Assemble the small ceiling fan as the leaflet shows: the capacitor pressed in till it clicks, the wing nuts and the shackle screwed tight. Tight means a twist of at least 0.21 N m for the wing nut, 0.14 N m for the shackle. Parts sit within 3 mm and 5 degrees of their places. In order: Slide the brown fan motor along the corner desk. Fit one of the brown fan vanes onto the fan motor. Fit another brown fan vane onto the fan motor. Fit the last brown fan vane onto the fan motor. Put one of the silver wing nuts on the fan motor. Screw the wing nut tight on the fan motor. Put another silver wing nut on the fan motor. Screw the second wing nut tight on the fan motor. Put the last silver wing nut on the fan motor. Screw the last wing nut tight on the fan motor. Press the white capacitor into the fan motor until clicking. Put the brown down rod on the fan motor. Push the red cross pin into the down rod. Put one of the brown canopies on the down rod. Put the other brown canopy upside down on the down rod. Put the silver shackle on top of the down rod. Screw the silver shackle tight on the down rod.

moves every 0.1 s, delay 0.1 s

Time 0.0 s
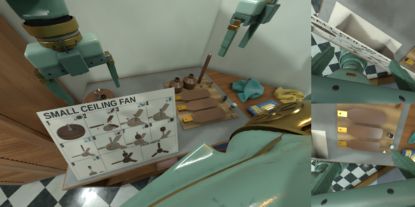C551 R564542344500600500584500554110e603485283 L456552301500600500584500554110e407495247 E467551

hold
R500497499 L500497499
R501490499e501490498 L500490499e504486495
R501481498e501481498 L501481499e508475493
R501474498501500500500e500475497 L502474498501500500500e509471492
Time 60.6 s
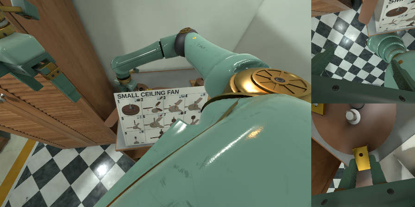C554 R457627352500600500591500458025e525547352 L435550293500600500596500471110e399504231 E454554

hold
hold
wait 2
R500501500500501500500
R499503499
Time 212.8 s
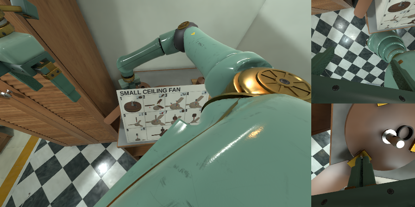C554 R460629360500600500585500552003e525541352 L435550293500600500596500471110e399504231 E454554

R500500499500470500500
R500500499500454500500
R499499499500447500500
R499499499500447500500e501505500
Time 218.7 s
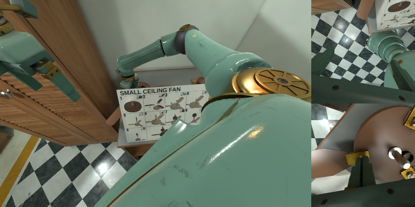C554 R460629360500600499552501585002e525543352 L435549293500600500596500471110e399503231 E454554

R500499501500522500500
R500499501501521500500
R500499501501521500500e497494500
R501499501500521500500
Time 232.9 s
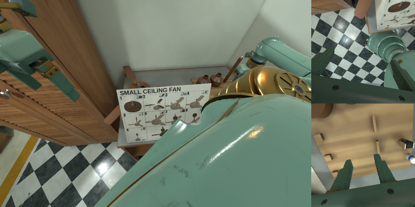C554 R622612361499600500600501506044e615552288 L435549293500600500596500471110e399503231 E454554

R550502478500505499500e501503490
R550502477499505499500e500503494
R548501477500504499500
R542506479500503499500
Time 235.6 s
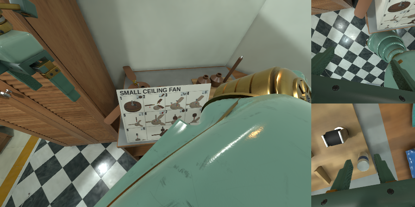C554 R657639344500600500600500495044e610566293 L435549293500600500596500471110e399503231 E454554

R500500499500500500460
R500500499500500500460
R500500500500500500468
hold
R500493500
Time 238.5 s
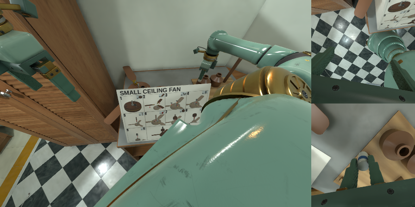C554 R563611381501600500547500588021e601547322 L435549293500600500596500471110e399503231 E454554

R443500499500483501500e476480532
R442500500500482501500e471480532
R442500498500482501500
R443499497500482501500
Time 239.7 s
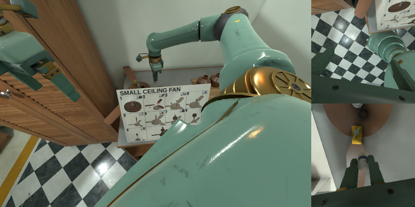C554 R490613378501600500469500595021e549532353 L435549293500600500596500471110e399503231 E454554

R459511499500487501500
R473519499501492501500
R488521500501496501500
R498516500
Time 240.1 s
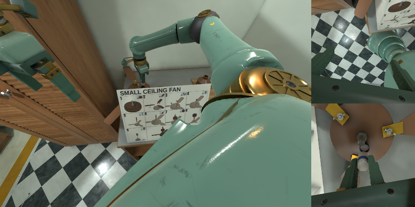C554 R474619377501600500454501589021e537536354 L435549293500600500596500471110e399503231 E454554

R501507501
R500501500
hold
hold
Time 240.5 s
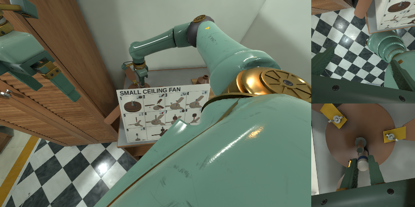C554 R474622377500600500454500589021e536538354 L435549293500600500596500471110e399503231 E454554

hold
R501500500
R501502501
R501504501
R500504500
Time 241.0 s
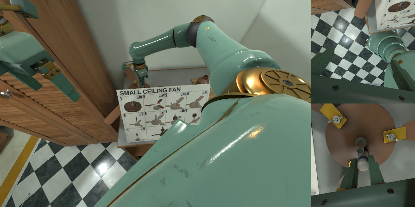C554 R474623378500600500454500589021e536538354 L435549293500600500596500471110e399503231 E454554

R500504500
R501503500
R501503500
R500503500500500501500
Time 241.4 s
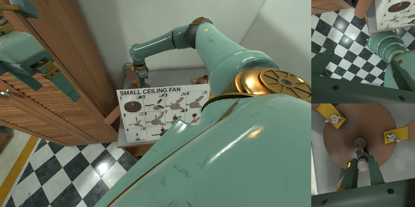C554 R474624378500600500454500589021e536539354 L435549293500600500596500471110e399503231 E454554

R500503500
R500504500
R500505500
R500505500
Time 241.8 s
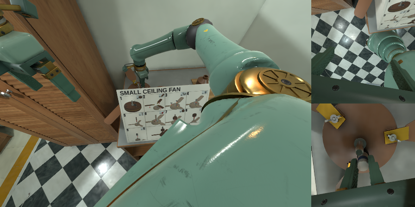C554 R474625378499600500454500589021e536540354 L435549293500600500596500471110e399503231 E454554

R500505500
R500506501
R500507501
hold
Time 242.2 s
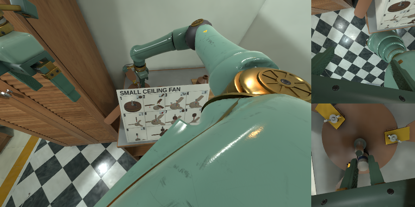C554 R474626378499600500454500589021e535541354 L435549293500600500596500471110e398504231 E454554

hold
hold
R500500500500500500500
hold
hold
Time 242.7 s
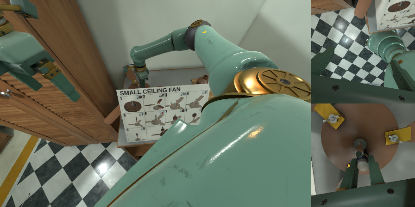C554 R474627378500600499454500589021e535540353 L435549293500600500596500471110e399503231 E454554

hold
R500499500
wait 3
R500499500500500500515
hold
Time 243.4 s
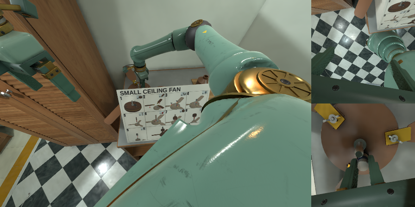C554 R474627378500600499454501589021e535540353 L435549293500600500596500471110e399503231 E454554

hold
hold
R501498499
R501492500
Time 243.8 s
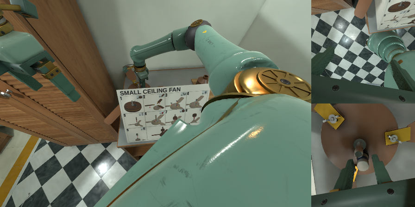C554 R474626378500600499454501589036e535540353 L435549293500600500596500471110e399503231 E454554

R500485501500500500508
R500475500
R500470500500500500508
R501473500
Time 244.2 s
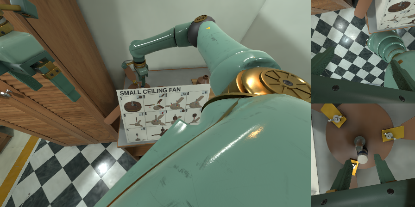C554 R474617378499600499454500589051e538536354 L435549293500600500596500471110e399503231 E454554

R501480500
R500489499
hold
hold
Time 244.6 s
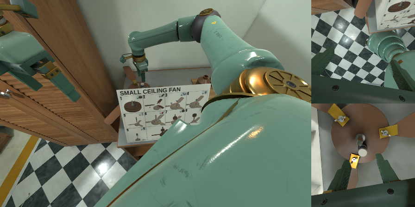C554 R475612378499600499454500589051e539534354 L435549293500600500596500471110e399503231 E454554

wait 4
R501500499
hold
hold
hold
R500499500 B499499500
B496495500
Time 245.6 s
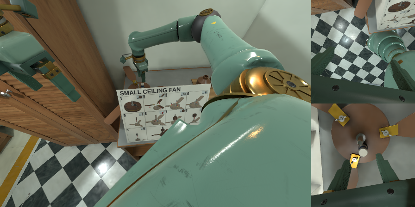C554 R475612378500600499454501589051e539534354 L435549293500600500596500471110e399503231 E454554

B491489500
B487484499
B484479499
B480474499
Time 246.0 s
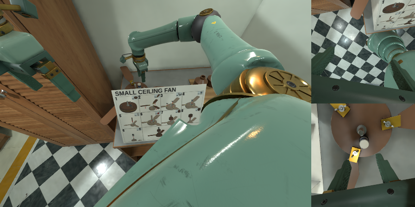C554 R475612378500600499454500589051e539534354 L435549293500600500596500471110e399503231 E454554

B477471499
B474468499
B472465499
B471464499
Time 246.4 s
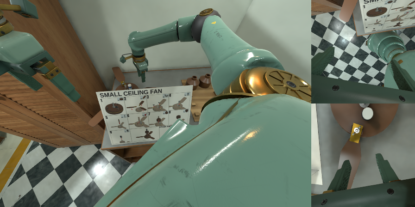C554 R475612378500600499454500589051e539534354 L435549293500600500596500471110e399503231 E454554

B471463499
B471463499
B471464499
B473466499
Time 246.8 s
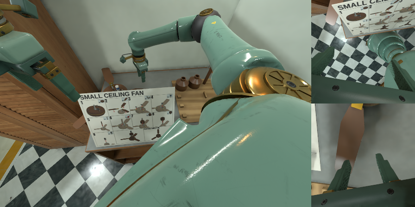C554 R475612378499600499454501589051e539534353 L435549293500600500596500471110e399503231 E454554

B476469499
B478473499
B481477499
B485481499
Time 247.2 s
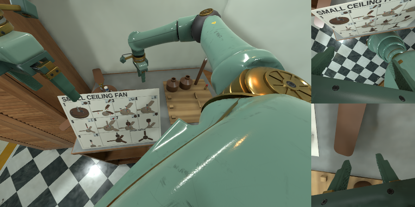C554 R475612378499600499454500589051e539534353 L435549293500600500596500471110e398503231 E454554

B489486499
B493492500
hold
hold
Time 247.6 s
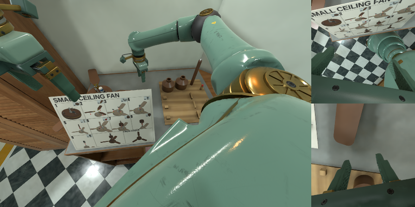C554 R475612378499600499454500589051e539534353 L435549293500600500596500471110e398503231 E454554

hold
hold
hold
hold
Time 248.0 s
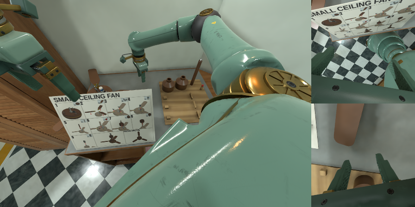C554 R475612378499600499454500589051e539534353 L435549293500600500596500471110e398503231 E454554

hold
R511495503500502500500
R523491506501504500500
R537485509501507500500
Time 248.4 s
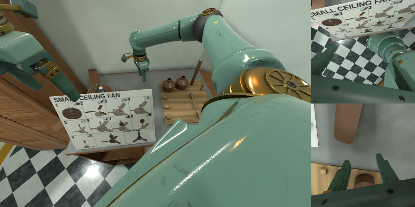C554 R479610379499600500456500590051e544533353 L435549293500600500596500471110e399503231 E454554

R547481511500509500500
R552478512500509500500
R553477513500509500500
R552477515499510499500
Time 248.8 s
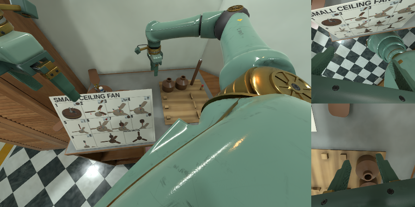C554 R500601385499600501468499595051e563531350 L435549293500600500596500471110e399503231 E454554

R551478515499510499500
R551479514500510499500
R552480513500509499500
R551480513500509499500
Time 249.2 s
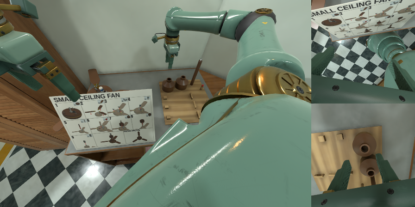C554 R522592391499600500482499598051e577532344 L435549293500600500596500471110e399503231 E454554

R550482513500509499500
R547486512499507499500
R545489511500504499500
R544494510500502499500
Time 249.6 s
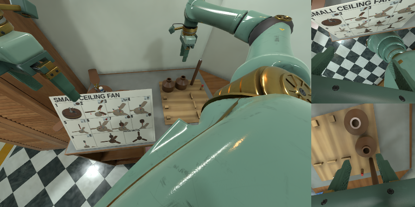C554 R542586396500600500492500600051e585535338 L435549293500600500596500471110e399503231 E454554

R543497510
R543499509
R542500507
R537502505
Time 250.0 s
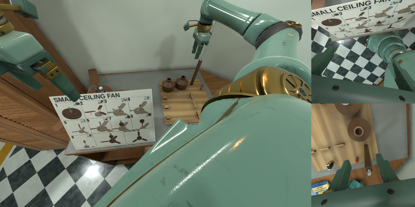C554 R560586400500600500493500600051e590537335 L435549293500600500596500471110e399503231 E454554

R529503504
R517502503
hold
hold
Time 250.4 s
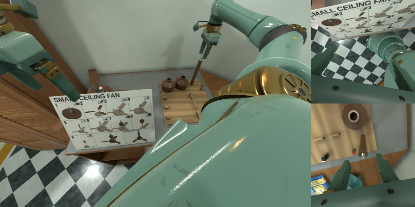C554 R568587402500600500493500600051e592537333 L435549293500600500596500471110e399503231 E454554

R499499499
R500500499
R501507500
R501517500
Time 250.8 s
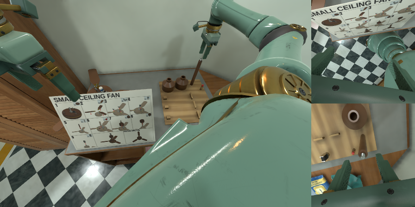C554 R568588402500600500493500600051e592538333 L435549293500600500596500471110e399503231 E454554

R500527500
R500533500
R500531500
R500525500
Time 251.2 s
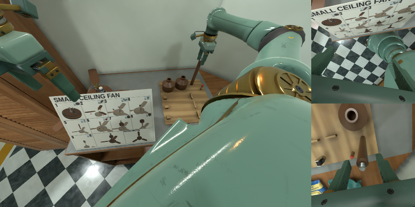C554 R568601402501600500493500600051e591538334 L435549293500600500596500471110e399503231 E454554

R500517500
R501511499
R501505499
hold
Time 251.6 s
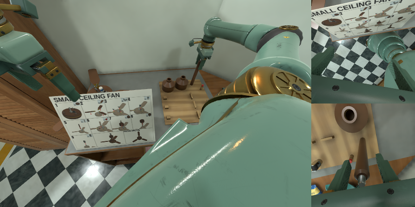C554 R568606402501600500493500600051e591538334 L435549293500600500596500471110e399503231 E454554

hold
R500499500500501500460
R500499500500501500460
R500500500500500500470
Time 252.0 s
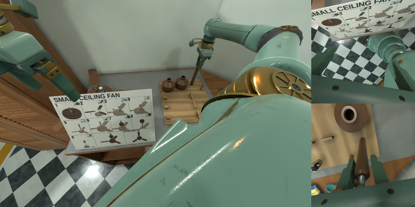C554 R568606402500600500494500600022e591538334 L435549293500600500596500471110e399503231 E454554

hold
R500498500
R499489499
R498478499
R499471498
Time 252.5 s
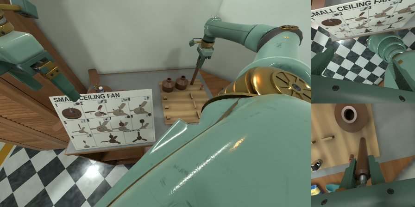C554 R568603401501600500493500600023e591538334 L435549293500600500596500471110e399503231 E454554

R500466498
R500460498500500501500
R498457498
R490463496500499500500
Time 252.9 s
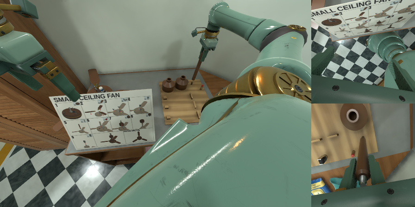C554 R568588401500600500493500600023e592537333 L435549293500600500596500471110e399503231 E454554

R479473494500497500500
R469484491500496500500
R462492488500495500500
R459497486499494500500
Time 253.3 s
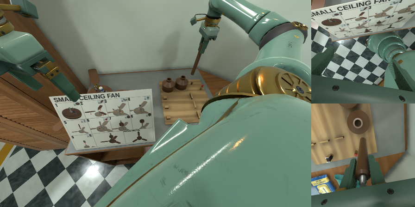C554 R558579398500600501489499599023e590536335 L435549293500600500596500471110e399503231 E454554

R458499486499494500500
R458497486500495500500
R458494486500495501500
R459495487500495501500
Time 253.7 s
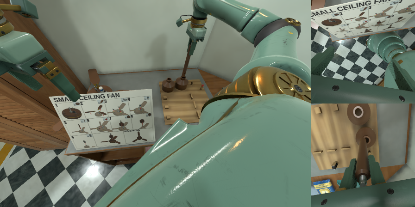C554 R540578392501600500481500598023e586534338 L435549293500600500596500471110e399503231 E454554

R460497488500494500500e484492511
R460498488500494500500e482490511 Le500499499
R459497487500494501500
R459496486500495501500
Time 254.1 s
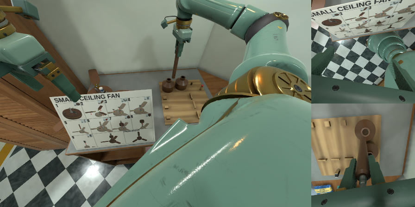C554 R523577387500600500473500596023e578531343 L435550293500600500596500471110e398504231 E454554

R459496485500495500500
R458497485500495500500
R458498486500494500500
R457498486500494500500
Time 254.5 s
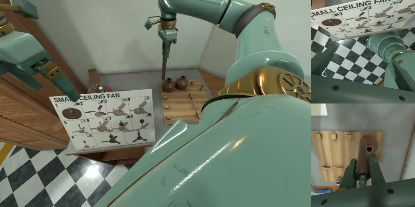C554 R505576381500600500466500594023e567528348 L435549293500600500596500471110e399503231 E454554

R457498486500495501500
R458496486500495501500e468491507
R460496486500495500500e468491506
R467497488500495500500e472492504
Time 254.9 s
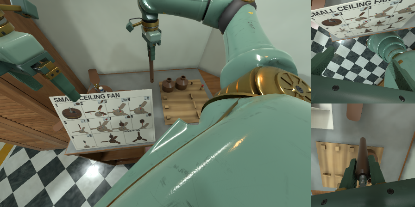C554 R487575375500600500458500591023e553524351 L435549293500600500596500471110e399503231 E454554

R475499490500496501500
R487499494
R496499498
hold
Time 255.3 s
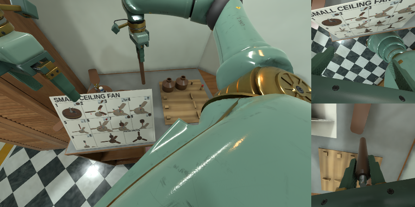C554 R478576372500600500454500589023e548523352 L435550293500600500596500471110e399503231 E454554

hold
hold
B502502500
B505506500
B508510500
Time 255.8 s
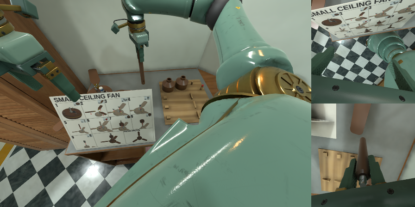C554 R478575372499600500454500589023e546523352 L435549293500600500596500471110e398503231 E454554

B511514500
B514517500
B517521500
B520524500
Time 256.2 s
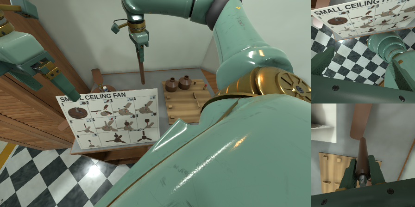C554 R478575372500600500454500589023e546523352 L435549293500600500596500471110e397503231 E454554

B523527500
B524529501
B525530501
B526531500
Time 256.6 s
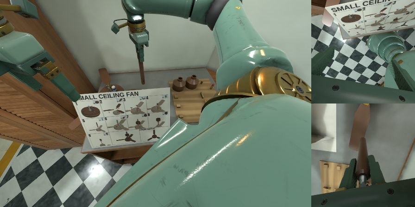C554 R478576372500600500454500589023e545523352 L435550293500600500596500471110e397503231 E454554

B526532500
B526532500
B526531500
B524529500
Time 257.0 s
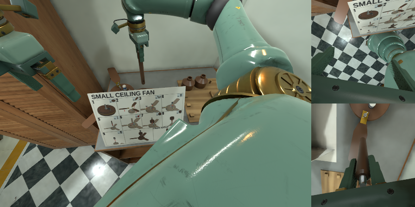C554 R478575372500600500454500589023e546523352 L435549293500600500596500471110e397503231 E454554

B522527500
B521525501
B519523501
B516519500
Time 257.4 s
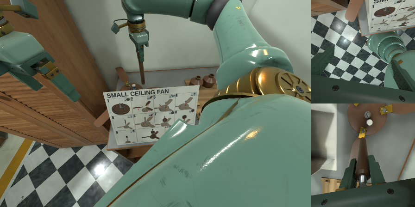C554 R478575372500600500454500589023e546523352 L435549293500600500596500471110e397503231 E454554

B512515500
B509511500
B506507500
hold
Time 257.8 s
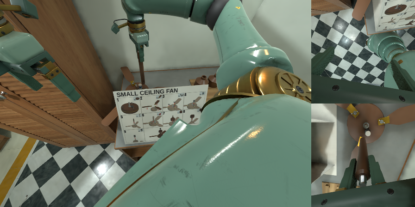C554 R478575372500600500454500589023e547523352 L435549293500600500596500471110e398503231 E454554

hold
hold
R490500500
R478502501
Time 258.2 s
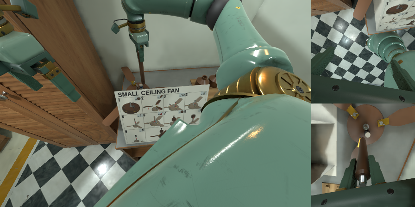C554 R478576372500600500454500589023e546523352 L435549293500600500596500471110e398503231 E454554

R472503500
R475503500500500500500
R486501499
R496500499
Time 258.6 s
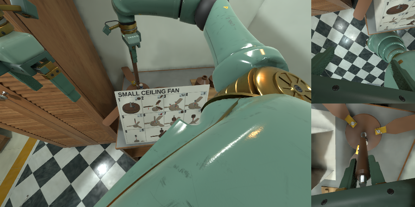C554 R467577373500600500454501589023e536523352 L435550293500600500596500471110e399503231 E454554

R500499499
hold
hold
hold
R500500499
